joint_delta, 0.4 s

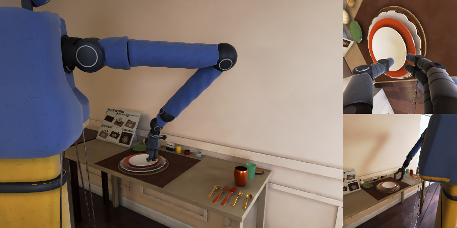R joints 8 92 -63 131 -7 -27 -104, 438 -450 115, 46 21 -86, -80 -32 -50, 28, tips 0 -26 177, 15 25 178, -15 24 178. Torso joints 868. Base. Camera -981 -546 676, 98 -3 -21, -3 -100 0

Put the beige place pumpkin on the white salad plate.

R551451558479356468715565t500467500i500533500m500533500 B500500500
